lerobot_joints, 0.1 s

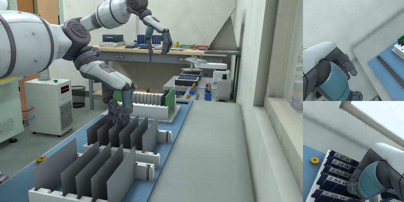R joints 143 57 -98 122 -122 88 -92, 739 -243 94, 10 -3 -99, 92 -38 10, 0, tips 21 50 153, 25 67 155, 9 54 93. L joints 151 65 -95 94 92 -71 16, 799 390 225, -1 0 -100, -97 26 1, 41, tips 22 -27 153, 30 -89 155, 6 -88 155. Torso joints 279. Base. Camera 885 -949 351, -8 96 -27, 100 9 2
{"right_j1.pos": 142.9, "right_j2.pos": 57.0, "right_j3.pos": -98.2, "right_j4.pos": 121.8, "right_j5.pos": -122.0, "right_j6.pos": 87.5, "right_j7.pos": -92.4, "right_grip.pos": 0, "right_thumb_x.pos": 21.3, "right_thumb_y.pos": 49.6, "right_thumb_z.pos": 153.2, "right_index_x.pos": 24.7, "right_index_y.pos": 67.0, "right_index_z.pos": 155.0, "right_middle_x.pos": 8.6, "right_middle_y.pos": 54.4, "right_middle_z.pos": 92.6, "left_j1.pos": 151.4, "left_j2.pos": 64.6, "left_j3.pos": -95.1, "left_j4.pos": 94.5, "left_j5.pos": 92.3, "left_j6.pos": -71.4, "left_j7.pos": 16.3, "left_grip.pos": 34, "left_thumb_x.pos": 21.7, "left_thumb_y.pos": -27.4, "left_thumb_z.pos": 153.2, "left_index_x.pos": 29.8, "left_index_y.pos": -88.6, "left_index_z.pos": 154.8, "left_middle_x.pos": 5.8, "left_middle_y.pos": -88.5, "left_middle_z.pos": 154.6, "t1.pos": 279.1, "forward.pos": 0.0, "left.pos": 0.0, "turn_left.pos": 0.0}

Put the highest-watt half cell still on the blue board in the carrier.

{"right_j1.pos": 145.5, "right_j2.pos": 56.4, "right_j3.pos": -97.0, "right_j4.pos": 120.6, "right_j5.pos": -118.9, "right_j6.pos": 89.0, "right_j7.pos": -94.2, "right_grip.pos": 0, "right_thumb_x.pos": 22.3, "right_thumb_y.pos": 58.4, "right_thumb_z.pos": 150.7, "right_index_x.pos": 26.6, "right_index_y.pos": 58.5, "right_index_z.pos": 152.6, "right_middle_x.pos": 8.6, "right_middle_y.pos": 53.4, "right_middle_z.pos": 89.1, "left_j1.pos": 151.3, "left_j2.pos": 64.7, "left_j3.pos": -95.2, "left_j4.pos": 94.5, "left_j5.pos": 92.3, "left_j6.pos": -71.3, "left_j7.pos": 16.3, "left_grip.pos": 35, "left_thumb_x.pos": 21.5, "left_thumb_y.pos": -26.7, "left_thumb_z.pos": 153.2, "left_index_x.pos": 29.8, "left_index_y.pos": -88.6, "left_index_z.pos": 154.9, "left_middle_x.pos": 5.8, "left_middle_y.pos": -89.3, "left_middle_z.pos": 154.6, "t1.pos": 279.6, "forward.pos": -0.1, "left.pos": 0.0, "turn_left.pos": 0.0}
